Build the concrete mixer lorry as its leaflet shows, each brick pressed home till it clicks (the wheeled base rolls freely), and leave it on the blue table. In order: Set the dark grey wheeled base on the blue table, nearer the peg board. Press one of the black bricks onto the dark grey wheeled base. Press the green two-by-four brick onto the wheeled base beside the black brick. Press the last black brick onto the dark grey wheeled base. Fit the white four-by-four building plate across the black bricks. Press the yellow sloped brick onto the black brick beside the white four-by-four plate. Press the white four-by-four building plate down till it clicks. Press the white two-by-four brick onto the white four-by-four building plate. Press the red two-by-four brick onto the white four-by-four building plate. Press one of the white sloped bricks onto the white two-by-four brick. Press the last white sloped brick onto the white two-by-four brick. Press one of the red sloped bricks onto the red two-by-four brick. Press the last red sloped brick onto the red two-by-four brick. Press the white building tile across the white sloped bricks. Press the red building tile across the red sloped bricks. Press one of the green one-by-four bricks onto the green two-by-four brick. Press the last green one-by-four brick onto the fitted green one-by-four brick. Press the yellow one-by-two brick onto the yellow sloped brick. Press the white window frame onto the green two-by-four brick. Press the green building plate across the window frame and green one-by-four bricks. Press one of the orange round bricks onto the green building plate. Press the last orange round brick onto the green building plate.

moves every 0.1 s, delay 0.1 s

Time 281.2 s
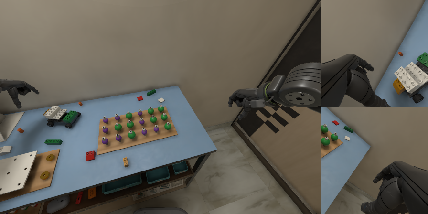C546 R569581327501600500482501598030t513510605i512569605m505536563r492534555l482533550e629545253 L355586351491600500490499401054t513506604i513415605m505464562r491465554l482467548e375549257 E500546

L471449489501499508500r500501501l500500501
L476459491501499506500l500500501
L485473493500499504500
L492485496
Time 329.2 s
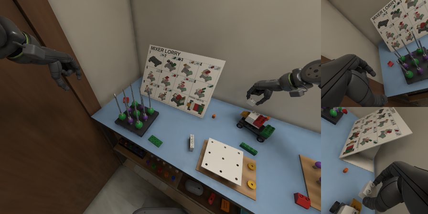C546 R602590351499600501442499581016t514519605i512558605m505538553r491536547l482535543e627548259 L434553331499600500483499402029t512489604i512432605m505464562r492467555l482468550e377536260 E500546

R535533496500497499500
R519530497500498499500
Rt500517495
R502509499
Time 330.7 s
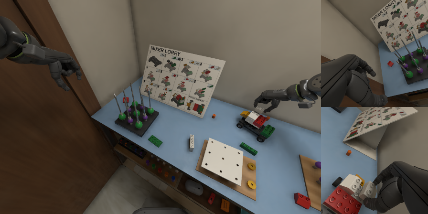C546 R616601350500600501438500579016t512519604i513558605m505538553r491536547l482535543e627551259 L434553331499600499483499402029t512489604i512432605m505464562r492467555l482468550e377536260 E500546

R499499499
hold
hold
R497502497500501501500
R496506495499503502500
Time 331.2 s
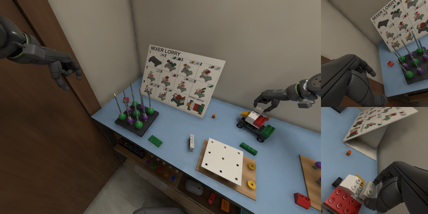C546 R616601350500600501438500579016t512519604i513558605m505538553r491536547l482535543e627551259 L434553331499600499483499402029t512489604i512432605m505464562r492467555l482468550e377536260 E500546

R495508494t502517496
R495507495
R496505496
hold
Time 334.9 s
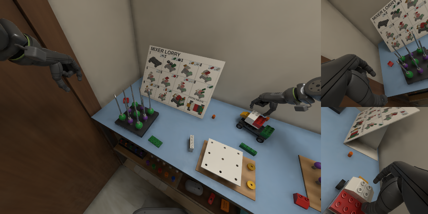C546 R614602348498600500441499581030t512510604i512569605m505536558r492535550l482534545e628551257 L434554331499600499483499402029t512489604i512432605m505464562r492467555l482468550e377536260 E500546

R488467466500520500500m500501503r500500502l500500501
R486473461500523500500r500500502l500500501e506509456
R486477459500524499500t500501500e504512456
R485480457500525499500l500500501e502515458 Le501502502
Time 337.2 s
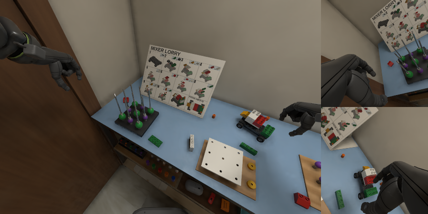C546 R601578309500600500517500599030t513510604i513569605m505537562r492534555l482533550e629556221 L434553331499600499483499402029t512489604i512432605m505464562r492467555l482468550e377536261 E500546

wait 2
B500500503
B500500511
B500500522
B500500534
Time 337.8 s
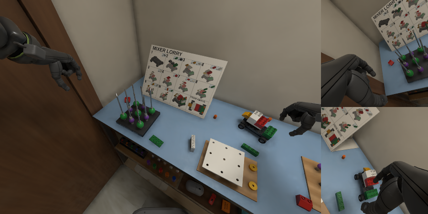C546 R601578309500600500517500599030t513510604i513569605m505537562r492534555l482533550e629556220 L434553331499600499483499402029t512489604i512432605m505464562r492467555l482468550e378536262 E500546

B500500545
B500500556
B500500564
B500501571
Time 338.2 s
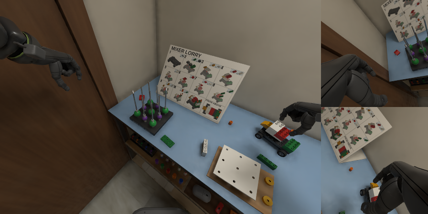C546 R601578309500600500517500599030t513510604i513569605m505537562r492534555l482533550e629556218 L434553331499600499483499402029t512489604i512432605m505464562r492467555l482468550e378536264 E500546

B500501576
B500500580
B500500582
B500500582
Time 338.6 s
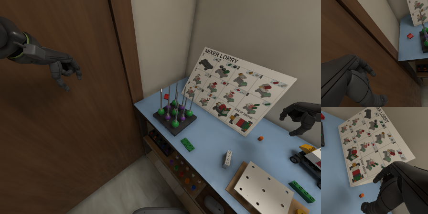C546 R601578309500600500517500599030t513510604i513569605m505537562r492534555l482533550e629556217 L434553331499600499483499402029t512489604i512432605m505464562r492467555l482468550e379536264 E500546

B500500579
B500500575
B500501570
B500501563
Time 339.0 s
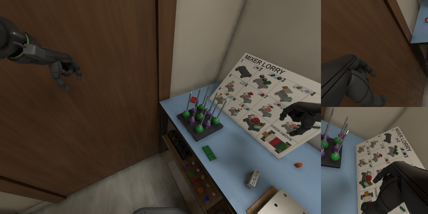C546 R601578309500600500517500599030t513510604i513569605m505537562r492534555l482533550e629556217 L434553331499600500483499402029t512489604i512432605m505464562r492467555l482468550e379536264 E500546

B500500554
B500500543
B500500532
B500500521
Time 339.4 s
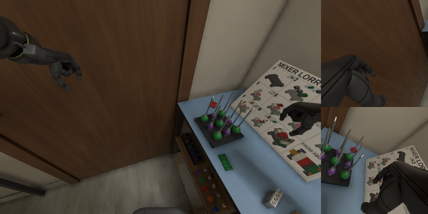C546 R601578309500600500517500599030t513510604i513569605m505537562r492534555l482533550e629556219 L434553331499600500483499402029t512489604i512432605m505464562r492467555l482468550e378536262 E500546

hold
hold
hold
R500486501500493502500e501495502 L503515490500506500500 B500500501
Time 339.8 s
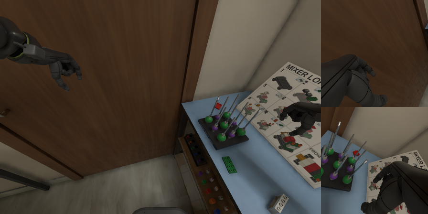C546 R601578309500600500517500599030t513510604i513569605m505537562r492534555l482533550e629556221 L434553331499600500483499402029t512489604i512432605m505464562r492467555l482468550e377536261 E500546

R499473505500487504500e503490505 L506530481500512500500
R497467515501481506500e504486516 L508543474500517499500
R494470525501479506500e504485528 L508547471500519499500
R493478535501478507500e504487537 L508546472500518499500
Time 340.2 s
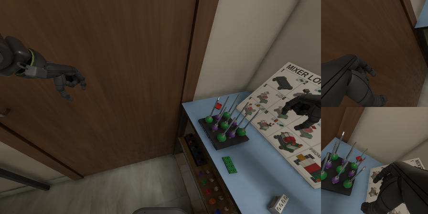C546 R600571311496600500504501600030t513510604i513569605m505537562r492534555l482533550e629554222 L436562326499600500471500404029t512489604i512432605m505464562r492467555l482468550e376539257 E500546

R492486541500479507500 L508543474500517499500
R492492542500479507500 L507536478500514499500
R492495540500481506500 L506529482500512499500
R493497534500483505500 L504518487
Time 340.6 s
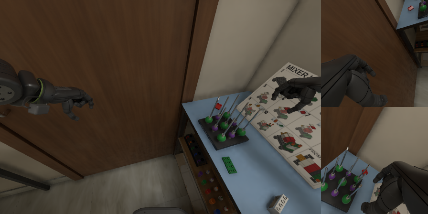C546 R598567322489599497483501599030t513510604i513569605m505537562r492534555l482533550e631551235 L438575320499600500456500410029t512489604i512432605m505464562r492467555l482468550e373546249 E500546

R494499528500487504500
R496500518500491502500
L500501498
hold
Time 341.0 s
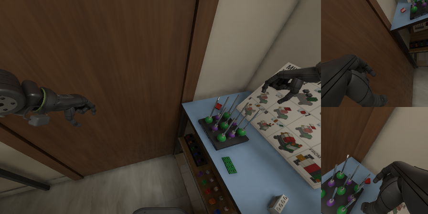C546 R596567332485599494467500594030t513510604i513569605m505537562r492534555l482533550e630549245 L439579316500600500450500413029t512489604i512432605m505464562r492467555l482468550e372548246 E500546

hold
R499499499
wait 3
R500499498
R501499498 L499500500
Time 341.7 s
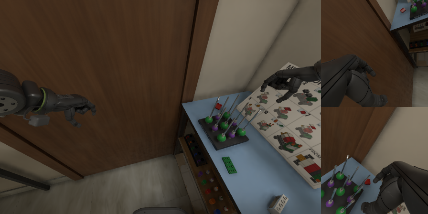C546 R596567333485599495466500594030t513510604i513569605m505537562r492534555l482533550e630549246 L439579316500600500450500413029t512489604i512432605m505464562r492467555l482468550e372549246 E500546

hold
hold
L500500499
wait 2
B504501499
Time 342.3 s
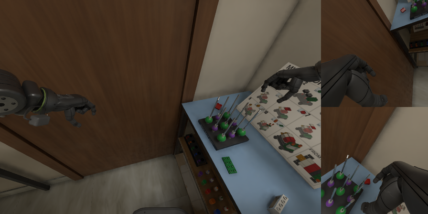C546 R596567333485599495466500594030t513510604i513569605m505537562r492534555l482533550e630549246 L439580317500600500450500413029t512489604i512432605m505464562r492467555l482468550e372549246 E500546

B515503498
B529507498
B541509497
B546510497
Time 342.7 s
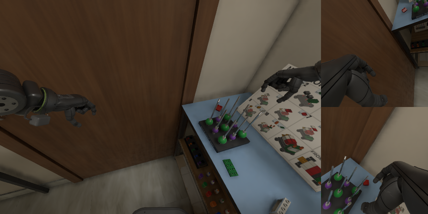C545 R596566333485599495466499594030t513510604i513569605m505537562r492534555l482533550e629549248 L439579317500600501450501413029t512489604i512432605m505464562r492467555l482468550e372549249 E500546

B543509497
B533508498
B518504498
hold
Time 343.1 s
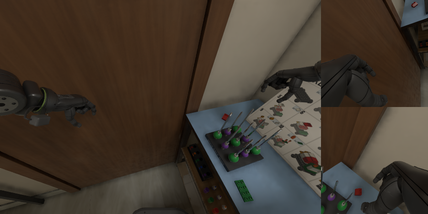C546 R596567332485599494466501594030t513510604i513569605m505537562r492534555l482533550e630549244 L439580316500600499450499413029t512489604i512432605m505464562r492467555l482468550e373548244 E500546

hold
hold
hold
hold
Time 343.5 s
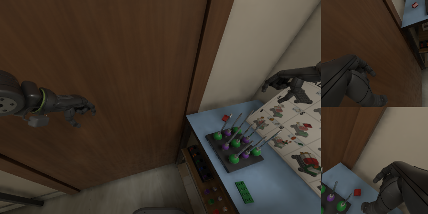C545 R596566332485599495466499594030t513510604i513569605m505537562r492534555l482533550e630549247 L439579317500600500450500413029t512489604i512432605m505464562r492467555l482468550e372549247 E500546

hold
hold
R491488487500498501500
R481479476500495501500
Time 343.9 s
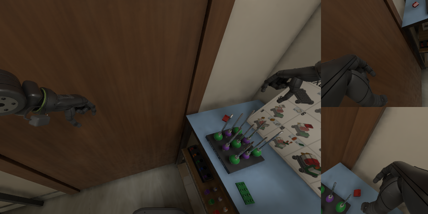C546 R596567332485599495466500594030t513510604i513569605m505537562r492534555l482533550e630549246 L439580317500600500450500413029t512489604i512432605m505464562r492467555l482468550e372549246 E500546

R469478463499493502500
R461484453499492502500
R455492447499492502500
R450497449499492502500
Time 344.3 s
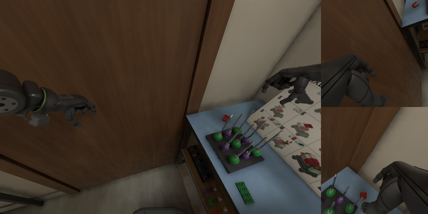C546 R589561324484599494461500592030t513510604i513569605m505537562r492534555l482533550e630549242 L439580317500600500450500413029t512489604i512432605m505464562r492467555l482468550e372549246 E500546

R446499465498492503500
R447500488498492503500
R465500518498492503500
R489500542498492503500
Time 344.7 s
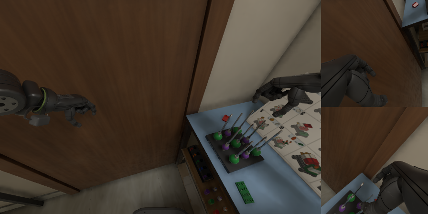C546 R573560312483598492453499588030t513510604i513569605m505537562r492534555l482533550e631549240 L439580317500600500450500413029t512489604i512432605m505464562r492467555l482468550e372549247 E500546

R512500557498492503500
R527500562499492502500
R535501562499492502500e488496543
R538504561500492502500e486494543
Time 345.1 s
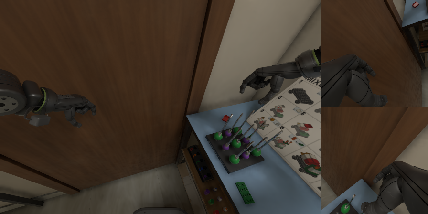C546 R572560326481597487446500584030t513510604i513569605m505537562r492534555l482533550e629547254 L439580317500600500450500413029t512489604i512432605m505464562r492467555l482468550e372549246 E500546

R538512559500493501500
R536523556500493501500e483497540
R531538547500493501500e485502533
R525551537500493501500
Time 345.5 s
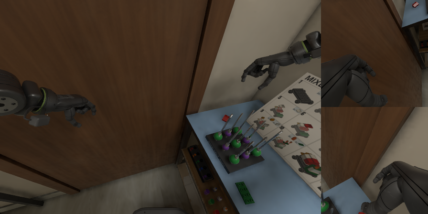C546 R584563345480597484439500579030t513510604i513569605m505537562r492534555l482533550e624546267 L439580317500600500450500413029t512489604i512432605m505464562r492467555l482468550e372549246 E500546

R517562524500493501500
R511569513500493501500
R505572506499493501500
R503573502499493501500
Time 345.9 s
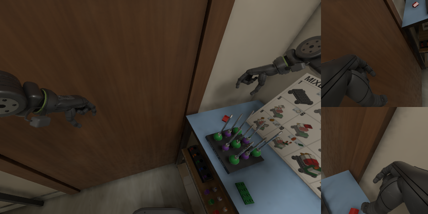C546 R590581355479596481432500574030t513510604i513569605m505537562r492534555l482533550e620551274 L439580316500600500450500413029t512489604i512432605m505464562r492467555l482468550e372549246 E500546

R501571500499493501500
R501568499499493501500e491524512
R500559499499494501500e491518510
R500548499500495500500e491517512
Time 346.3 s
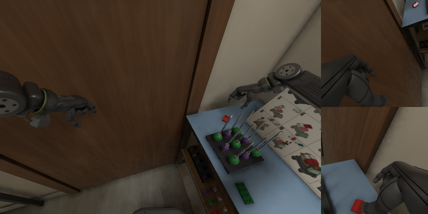C546 R591603356479595478427500568030t513510604i513569605m505537562r492534555l482533550e618559277 L439580316500600500450500413029t512489604i512432605m505464562r492467555l482468550e372549246 E500546

R500530499500497500500e494510506
Re496507504
hold
R500501499
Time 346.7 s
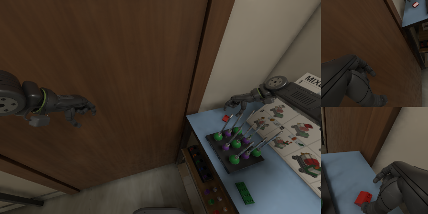C546 R591615356480595477424500565030t513510604i513569605m505537562r492534555l482533550e616562280 L439580316500600500450500413029t512489604i512432605m505464562r492467555l482468550e372549246 E500546

hold
R500500499
R499501499
R498508500
R497517501500501499500
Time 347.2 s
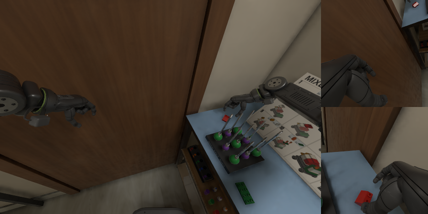C546 R591615356480595477424500565030t513510604i513569605m505537562r492534555l482533550e616563280 L439580316500600500450500413029t512489604i512432605m505464562r492467555l482468550e372549246 E500546

R497523501
R498525500
R499521499
R500515499
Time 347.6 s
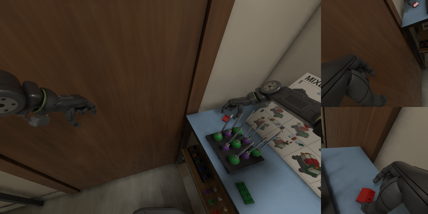C546 R590621356480595477424500565030t513510604i513569605m505537562r492534555l482533550e615565281 L439580316500600500450500413029t512489604i512432605m505464562r492467555l482468550e372549246 E500546

R500509499
hold
hold
hold
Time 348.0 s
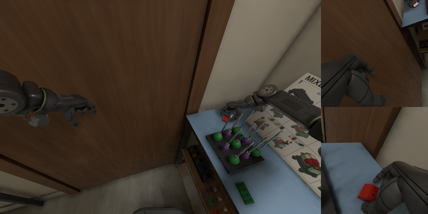C546 R590625356480595477424500565030t513510604i513569605m505537562r492534555l482533550e614567281 L439580316500600500450500413029t512489604i512432605m505464562r492467555l482468550e372549246 E500546

hold
Rt500505500i500495500
hold
Rt500505500i500495500
Rt500504500i500495500
